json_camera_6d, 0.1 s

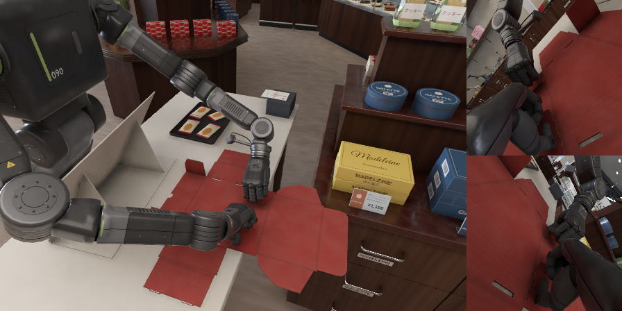R 26 211 802, 35 68 65, 31 -74 60, 0, tips 15 26 103, 20 33 76, 6 43 74, -10 40 66, -21 39 60. L 59 143 888, 7 91 42, 30 -42 86, 0, tips 17 -26 103, 19 -33 76, 6 -44 74, -10 -40 66, -22 -39 59. Base. Camera 1470, 1 -78 -62
{"right": {"position": [0.026, 0.211, 0.802], "rotation": [-0.884, 0.015, 0.468, 0.306, -0.736, 0.603], "gripper": 0.000, "thumb": [0.015, 0.026, 0.103], "index": [0.020, 0.033, 0.076], "middle": [0.006, 0.043, 0.074], "ring": [-0.010, 0.040, 0.066], "little": [-0.021, 0.039, 0.060]}, "left": {"position": [0.059, 0.143, 0.888], "rotation": [-0.950, -0.070, 0.303, 0.304, -0.419, 0.856], "gripper": 0.000, "thumb": [0.017, -0.026, 0.103], "index": [0.019, -0.033, 0.076], "middle": [0.006, -0.044, 0.074], "ring": [-0.010, -0.040, 0.066], "little": [-0.022, -0.039, 0.059]}, "base": [0.000, 0.000, 0.000]}

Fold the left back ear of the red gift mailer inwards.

{"right": {"position": [0.025, 0.215, 0.808], "rotation": [-0.886, 0.013, 0.464, 0.302, -0.742, 0.598], "gripper": 0.000, "thumb": [0.017, 0.024, 0.106], "index": [0.020, 0.033, 0.076], "middle": [0.006, 0.043, 0.075], "ring": [-0.010, 0.040, 0.065], "little": [-0.021, 0.039, 0.060]}, "left": {"position": [0.057, 0.149, 0.893], "rotation": [-0.951, -0.073, 0.301, 0.303, -0.417, 0.857], "gripper": 0.000, "thumb": [0.017, -0.024, 0.107], "index": [0.019, -0.034, 0.076], "middle": [0.006, -0.044, 0.074], "ring": [-0.010, -0.040, 0.066], "little": [-0.021, -0.039, 0.060]}, "base": [0.000, 0.000, 0.000]}
